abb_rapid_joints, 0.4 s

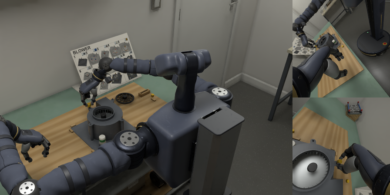R joints 88 9 -84 64 99 -60 -23, 609 85 144, -1 0 -100, 27 96 -1, 4, tips 15 34 124, 16 61 125, 7 45 63, -10 43 56, -22 42 51. L joints 97 91 -88 96 128 -95 -82, 372 443 186, 0 0 -100, 3 100 0, 40, tips 15 -19 124, 24 -74 125, 6 -75 125, -10 -41 66, -22 -39 60. Torso joints 629. Base. Camera -538 649 1050, 64 -52 -57, -62 -79 2
T_ROB_R: MoveAbsJ [87.7,9.1,-83.7,63.6,99.0,-60.1,-23.0], vmax, fine, tool0;
T_ROB_R: g_MoveTo 4.3;
T_ROB_R: Set_thumb [15.2,33.9,123.9];
T_ROB_R: Set_index [15.6,61.4,125.0];
T_ROB_R: Set_middle [6.7,44.9,62.8];
T_ROB_R: Set_ring [-10.0,43.0,55.7];
T_ROB_R: Set_little [-21.9,42.0,50.7];
T_ROB_L: MoveAbsJ [97.0,91.2,-87.8,96.3,128.0,-95.2,-81.9], vmax, fine, tool0;
T_ROB_L: g_MoveTo 39.9;
T_ROB_L: Set_thumb [14.9,-19.4,124.3];
T_ROB_L: Set_index [23.5,-74.0,125.2];
T_ROB_L: Set_middle [6.4,-74.6,125.3];
T_ROB_L: Set_ring [-9.9,-40.5,65.7];
T_ROB_L: Set_little [-21.6,-38.8,59.7];
Set_torso [628.7];
Set_base [0.0,0.0,0.0];

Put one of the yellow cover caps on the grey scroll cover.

T_ROB_R: MoveAbsJ [86.8,9.5,-83.9,64.2,98.5,-59.4,-23.0], vmax, fine, tool0;
T_ROB_R: g_MoveTo 0.0;
T_ROB_R: Set_thumb [16.0,41.2,121.8];
T_ROB_R: Set_index [17.1,53.8,122.7];
T_ROB_R: Set_middle [6.7,44.9,62.7];
T_ROB_R: Set_ring [-10.2,43.2,55.6];
T_ROB_R: Set_little [-21.2,41.2,51.3];
T_ROB_L: Set_thumb [15.0,-19.5,124.3];
T_ROB_L: Set_index [23.5,-74.1,125.2];
T_ROB_L: Set_middle [6.4,-75.0,125.3];
T_ROB_L: Set_ring [-10.0,-40.9,65.2];
T_ROB_L: Set_little [-21.3,-38.8,59.8];
